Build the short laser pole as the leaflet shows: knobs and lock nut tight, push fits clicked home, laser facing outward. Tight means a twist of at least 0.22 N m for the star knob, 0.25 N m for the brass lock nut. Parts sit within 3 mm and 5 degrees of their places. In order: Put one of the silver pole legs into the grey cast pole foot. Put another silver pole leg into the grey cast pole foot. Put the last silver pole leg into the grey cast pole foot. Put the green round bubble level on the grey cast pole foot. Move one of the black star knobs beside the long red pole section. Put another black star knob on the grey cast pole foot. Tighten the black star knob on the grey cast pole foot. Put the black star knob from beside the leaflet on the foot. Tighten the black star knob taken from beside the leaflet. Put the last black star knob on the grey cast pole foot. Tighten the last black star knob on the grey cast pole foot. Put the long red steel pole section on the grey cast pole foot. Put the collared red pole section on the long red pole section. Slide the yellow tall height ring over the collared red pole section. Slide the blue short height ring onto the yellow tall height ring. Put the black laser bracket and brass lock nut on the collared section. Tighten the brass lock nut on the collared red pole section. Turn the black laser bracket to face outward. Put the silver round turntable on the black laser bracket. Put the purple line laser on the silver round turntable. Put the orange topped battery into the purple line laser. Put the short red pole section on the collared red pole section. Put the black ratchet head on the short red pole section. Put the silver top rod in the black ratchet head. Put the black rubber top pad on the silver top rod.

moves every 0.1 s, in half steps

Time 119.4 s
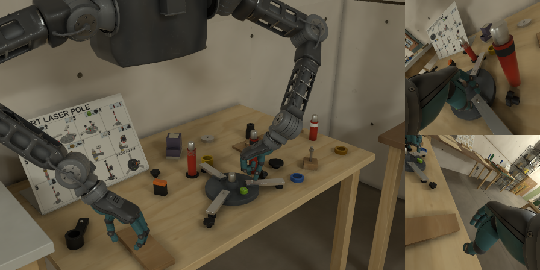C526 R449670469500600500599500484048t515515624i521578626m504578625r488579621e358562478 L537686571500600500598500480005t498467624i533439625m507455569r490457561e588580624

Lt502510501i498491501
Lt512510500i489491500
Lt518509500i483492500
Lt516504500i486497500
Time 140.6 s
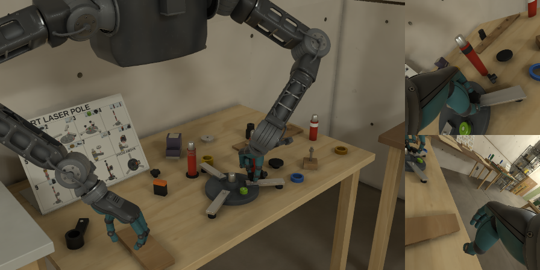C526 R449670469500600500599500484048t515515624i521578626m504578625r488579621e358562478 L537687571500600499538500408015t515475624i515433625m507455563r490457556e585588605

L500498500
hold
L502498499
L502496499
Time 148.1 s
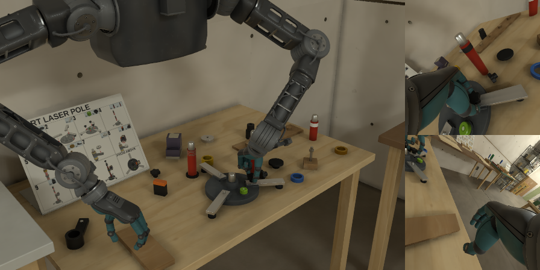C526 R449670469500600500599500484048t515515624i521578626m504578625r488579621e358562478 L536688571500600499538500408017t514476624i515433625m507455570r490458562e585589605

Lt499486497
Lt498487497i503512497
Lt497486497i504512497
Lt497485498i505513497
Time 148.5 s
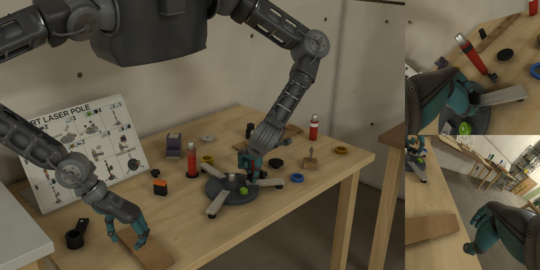C526 R449670469500600500599500484048t515515624i521578626m504578625r488579621e358562478 L536688571500600500538500408016t510475624i518434625m507455570r490458562e585589605

Lt497484498i505513497
Lt497483498i504514497
Lt498483498i502514497
Lt500483498i501515496
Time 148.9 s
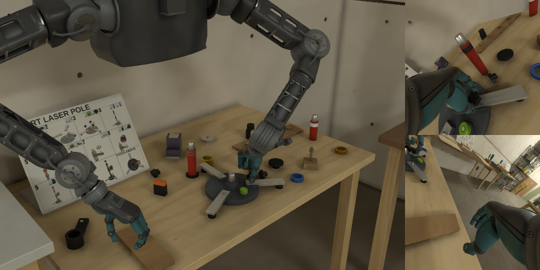C526 R449670469500600500599500484048t515515624i521578626m504578625r488579621e358562478 L536688571500600500538500408010t502471625i527437625m507455570r490458562e585589605

Lt502484498
Lt497497500i503502500
Lt496501500i504499500
Lt496502500i503498500
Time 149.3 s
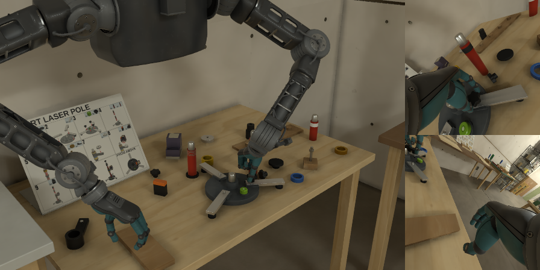C526 R449670469500600500599500484048t515515624i521578626m504578625r488579621e358562478 L536688571500600499538500408007t497469625i532439625m507455570r490458562e585589605

L500502500t501505500i499495500
Lt509508500i492492500
Lt515509500i486492500
Lt515507499i485495499
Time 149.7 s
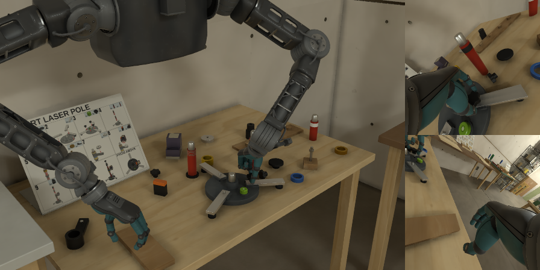C526 R449670469500600500599500484048t515515624i521578626m504578625r488579621e358562478 L536688571500600499538500408020t507478625i522430625m507455570r490458562e585589605

Lt510500499i491501499
Lt506491499i497508499
Lt502486498i500513498
Lt499486497i502514497
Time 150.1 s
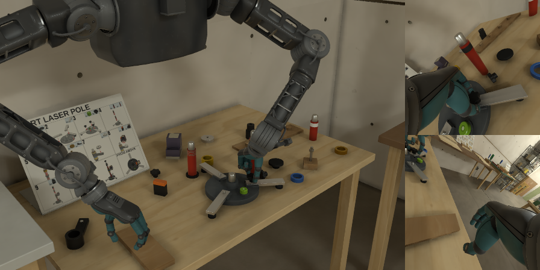C526 R449670469500600500599500484048t515515624i521578626m504578625r488579621e358562478 L536688571500600499538500408017t514476624i515433625m507455570r490458562e585589605

Lt498486497
Lt497486497i503513497
Lt497485498i504513497
Lt497484498i505514497
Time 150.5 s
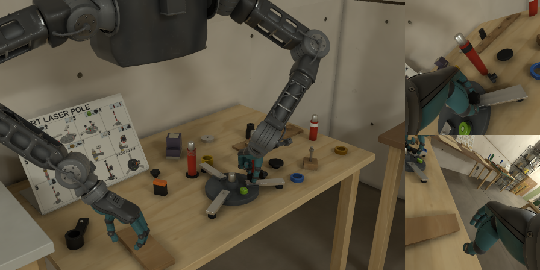C526 R449670469500600500599500484048t515515624i521578626m504578625r488579621e358562478 L536688571500600500538500408016t509475625i519434625m507455570r490458562e585589605

Lt497483498i505514497
Lt498483497i503515496
Lt500483498i502515496
Lt502483498i500515496
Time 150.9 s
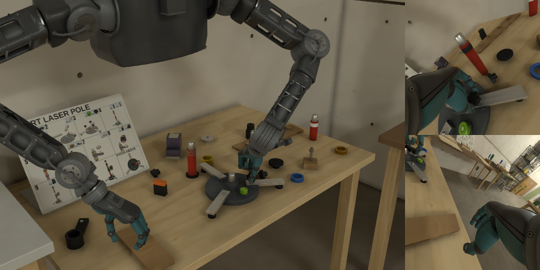C526 R449670469500600500599500484048t515515624i521578626m504578625r488579621e358562478 L536688571500600500538500408008t501470624i528438625m507455570r490458562e585589605

Lt497496500i503503500
Lt496499500i503500500
Lt496501500i504498500
Lt499503500i501497500
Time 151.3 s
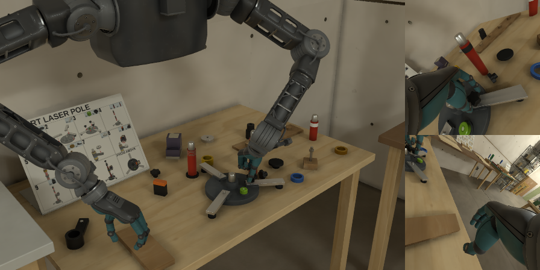C526 R449670469500600500599500484048t515515624i521578626m504578625r488579621e358562478 L536688571500600499538500408008t496470624i533438625m507455570r490458562e585589605

Lt506507500i495493500
Lt513509500i487492500
Lt516508500i484493500
Lt512503499i488498499
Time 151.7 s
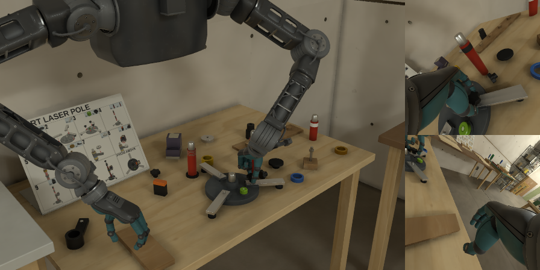C526 R449670469500600500599500484048t515515624i521578626m504578625r488579621e358562478 L536688571500600499538500408022t510479625i518429625m507455570r490458562e585589605

Lt507495499i495506499
Lt503487498i499512498
Lt502484498i501514498
Lt499485497i502514497
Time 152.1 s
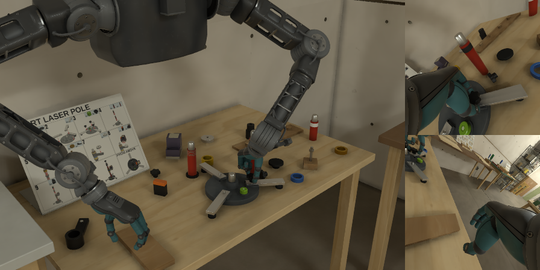C526 R449670469500600500599500484048t515515624i521578626m504578625r488579621e358562478 L536688571500600499538500408018t513477625i515432625m507455570r490458562e585589605

Li503513497
Lt498485497i505514496
Lt497484497i505514496
Lt497483497i505515496
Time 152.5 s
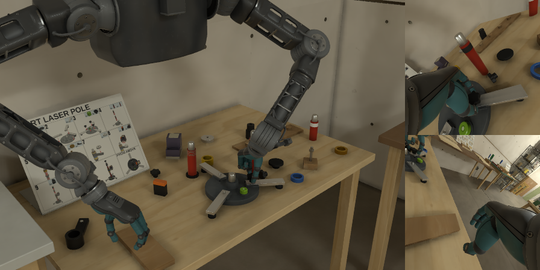C526 R449670469500600500599500484048t515515624i521578626m504578625r488579621e358562478 L536688571500600500538500408016t507476624i520434625m507455570r490458562e585589605

Lt498482498i504515496
Lt499483498i503515496
Lt501484499i501515497
Lt503485499
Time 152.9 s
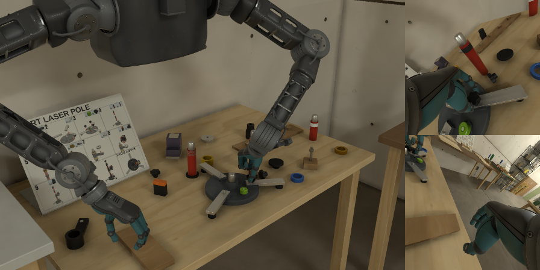C526 R449670469500600500599500484048t515515624i521578626m504578625r488579621e358562478 L536688571500600500538500408006t500468624i529439625m507455570r490458562e585589605

Lt497499500i503502500
Lt496503500i504499499
Lt497504500i503497499
Lt502506500i497494500
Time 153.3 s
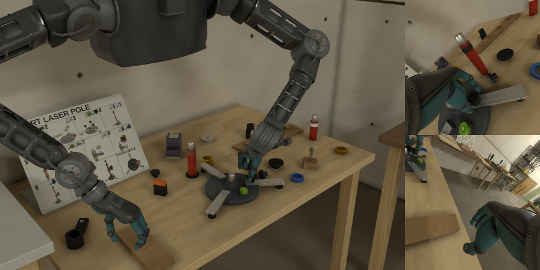C526 R449670469500600500599500484048t515515624i521578626m504578625r488579621e358562478 L536688571500600499538500408009t496470624i533438625m507455570r490458562e585589605

Lt510508500i490492500
Lt516508500i485492500
Lt515505500i487496500
Lt509499499i492502499
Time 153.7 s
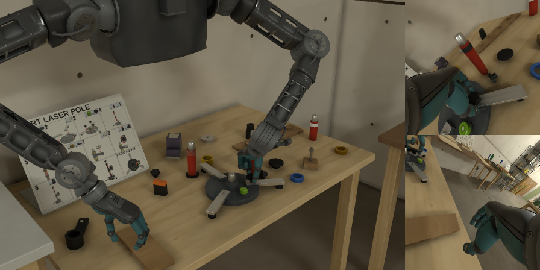C526 R449670469500600500599500484048t515515624i521578626m504578625r488579621e358562478 L536688571500600499538500408022t512479625i517429625m507455570r490458562e585589605

Lt504491498i497510498
Lt503485498i501514498
Lt500485498i502514498
Lt499486497i503514497
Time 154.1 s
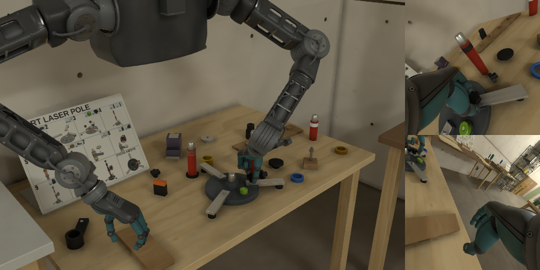C526 R449670469500600500599500484048t515515624i521578626m504578625r488579621e358562478 L536688571500600499538500408018t512477625i515432625m507455570r490458562e585589605

Lt498485497i503514496
Lt498485497i505514496
Lt498484497i505514496
Lt498483498i505515497
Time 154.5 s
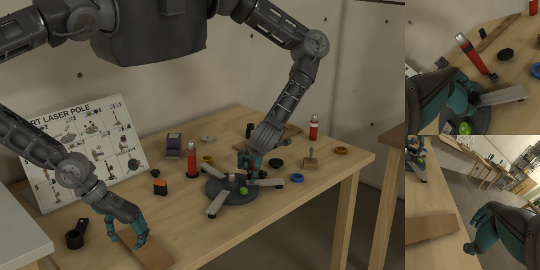C526 R448670469500600500599500484048t515515624i521578626m504578625r488579621e358562478 L536688571500600500538500408015t505474624i521433625m507455570r490458562e585589605

Lt500483498i504516496
Lt501483498i502516496
Lt503484499i499516496
Lt499497501i503504500
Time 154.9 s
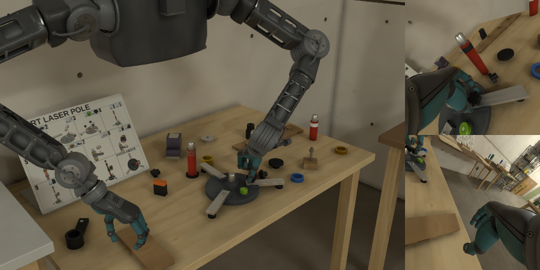C526 R449670469500600500599500484048t515515624i521578626m504578625r488579621e358562478 L536688571500600500538500408007t497468624i530438625m507455570r490458562e585589605

Lt498500501i504501500
Lt498502500i503500499
Lt502504500i500497499
Lt508507500i493493499
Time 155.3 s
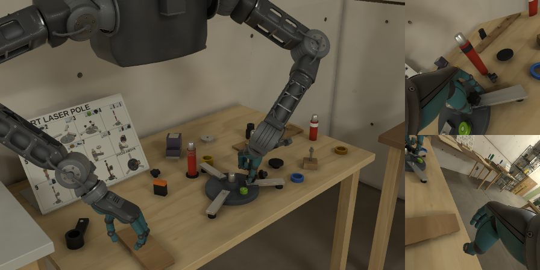C526 R449670469500600500599500484048t515515624i521578626m504578625r488579621e358562478 L536688571500600500538500408011t496472624i532436625m507455570r490458562e585589605

Lt514509500i486492500
Lt516507500i484494500
Lt511501500i489500500
Lt506493499i496507499
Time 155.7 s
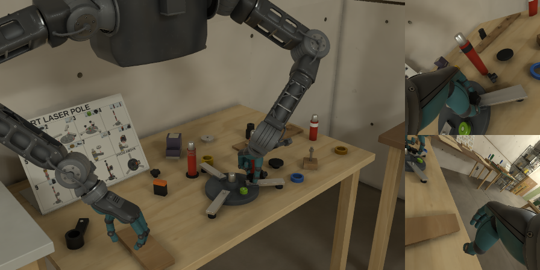C526 R449670469500600500599500484048t515515624i521578626m504578625r488579621e358562478 L536688571500600499538500408021t513478625i515430625m507455570r490458562e585589605

Lt502487498i500513498
Lt502485497i501514497
Lt499486497i502514497
Lt498486497i504514497
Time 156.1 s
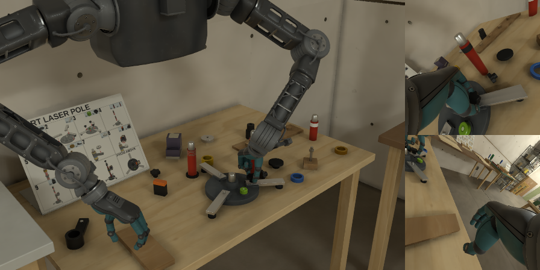C526 R449670469500600500599500484048t515515624i521578626m504578625r488579621e358562478 L536688571500600500538500408017t513476624i515432625m507455570r490458562e585589605

Lt497485497
Lt496484497i505514496
Lt496483497i505515496
Lt497483498i505516496
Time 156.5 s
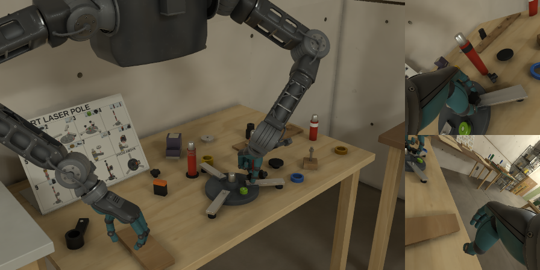C526 R449670469500600500599500484048t515515624i521578626m504578625r488579621e358562478 L536688571500600500538500408014t506474624i523434625m507455570r490458562e585589605

Lt498482498i503516496
Lt500483498i500516496
Lt502484498i498515496
Lt497498500i503502500
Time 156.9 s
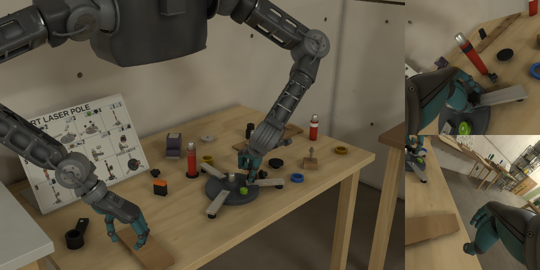C526 R449670469500600500599500484048t515515624i521578626m504578625r488579621e358562478 L536688571500600500538500408007t499469624i531439625m507455570r490458562e585589605

Lt496501500i504499500
Lt498503500i502497500
Lt504506500i496494500
Lt511508500i488492500
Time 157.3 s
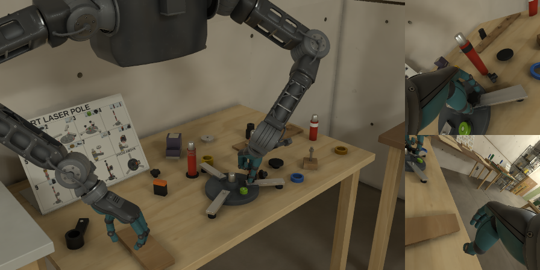C526 R449670469500600500599500484048t515515624i521578626m504578625r488579621e358562478 L536688571500600500538500408013t499473624i530434625m507455570r490458562e585589605

Lt516508500i484493500
Lt514504500i487497500
Lt508496499i493504499
Lt503489498i498511498
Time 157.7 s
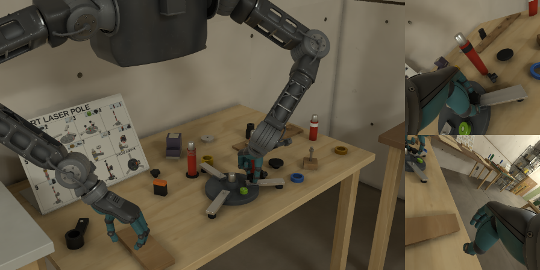C526 R449670469500600500599500484048t515515624i521578626m504578625r488579621e358562478 L536688571500600499538500408018t514477624i515432625m507455570r490458562e585589605

Lt502486498i501514497
Lt499487498i502513497
Lt498487498i503512497
Lt497487497i504512497
Lt496486497i505513497
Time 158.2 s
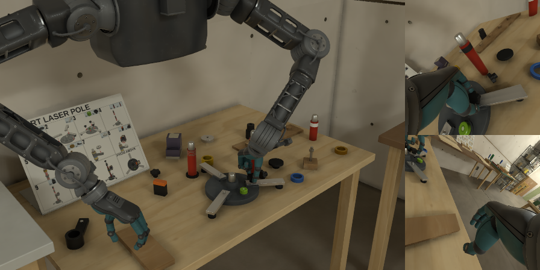C526 R449670469500600500599500484048t515515624i521578626m504578625r488579621e358562478 L536688571500600499538500408016t512475625i517433625m507455570r490458562e585589605

Lt496485497i505514496
Lt496484498i504514496
Lt498483498i503515496
Lt500483498
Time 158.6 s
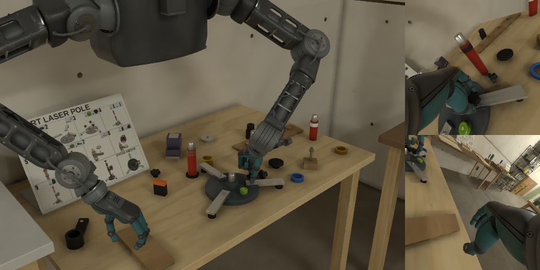C526 R449670469500600500599500484048t515515624i521578626m504578625r488579621e358562478 L536688571500600499538500408011t503471624i526436625m507455570r490458562e585589605

Lt502484498i499514496
Lt497498500i503503500
Lt495501500i504500500
Li504499500
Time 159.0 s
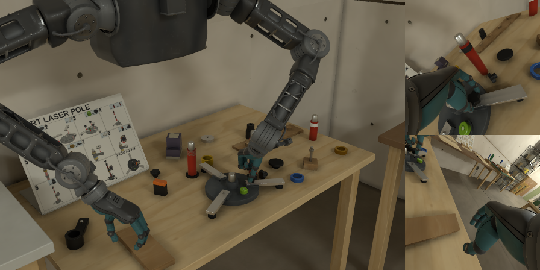C526 R449670469500600500599500484048t515515624i521578626m504578625r488579621e358562478 L536688571500600499538500408007t497470624i532439625m507455570r490458562e585589605

Lt501504500i499495500
Lt509508500i492492500
Lt515509500i485492500
Lt515507500i485494500
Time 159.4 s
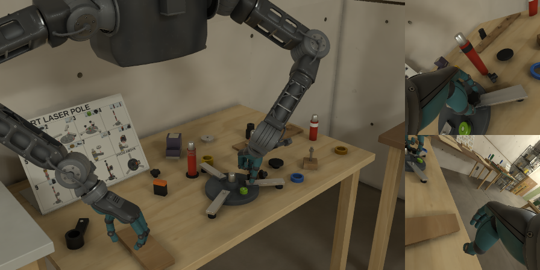C526 R449670469500600500599500484048t515515624i521578626m504578625r488579621e358562478 L536688571500600499538500408018t504476625i524431625m507455570r490458562e585589605

Lt511500499i491501499
Lt505491498i497508498
Lt502486498i500514498
Lt498486498i501513498
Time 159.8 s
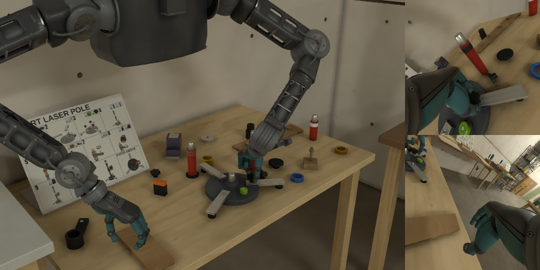C526 R449670469500600500599500484048t515515624i521578626m504578625r488579621e358562478 L536688571500600499538500408017t514476624i515433624m507455570r490458562e585589605

Li502512498
Lt497487497i503512497
Lt497486497i505513496
Lt496485497i505513496
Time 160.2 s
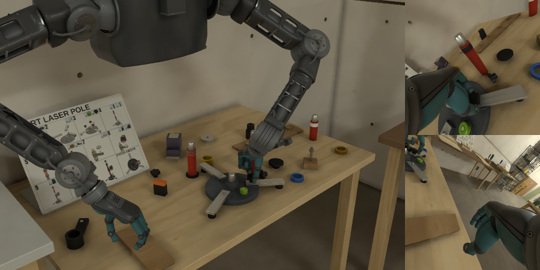C526 R449670469500600500599500484048t515515624i521578626m504578625r488579621e358562478 L536688571500600500538500408016t511475624i518434625m507455570r490458562e585589605

Lt496484498i505514497
Lt498483498i504514497
Lt499483498i502515496
Lt501483498i500514496
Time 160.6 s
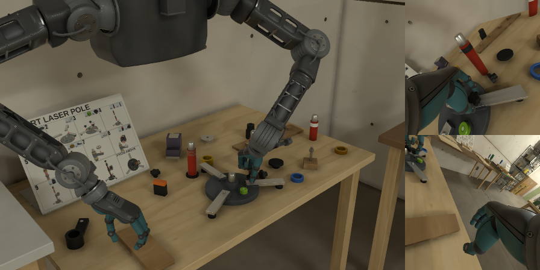C526 R449670469500600500599500484048t515515624i521578626m504578625r488579621e358562478 L536688571500600499538500408009t502471624i527438625m507455570r490458562e585589605

Lt497496500i503503500
Lt496499500i504500500
Lt496501500i504499500
L498502501t499503500i501497500
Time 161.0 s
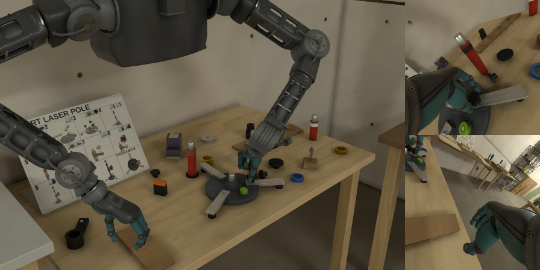C526 R449670469500600500599500484048t515515624i521578626m504578625r488579621e358562478 L536688571500600499538500408007t496469625i533439625m507455570r490458562e585589605

Lt505507500i494493500
Lt513509500i487491500
Lt516508500i484493500
Lt513503499i489498499
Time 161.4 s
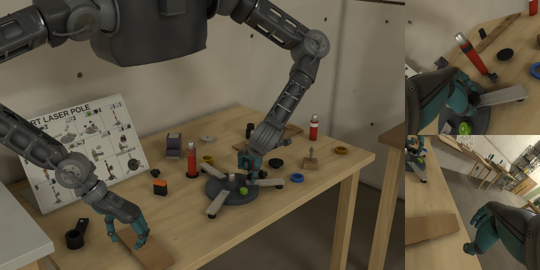C526 R449670469500600500599500484048t515515624i521578626m504578625r488579621e358562478 L536688571500600499538500408021t508478625i521430625m507455570r490458562e585589605

Lt507495499i495506499
Lt503487498i499512498
Lt502485498i501514498
Lt498486497i502513497
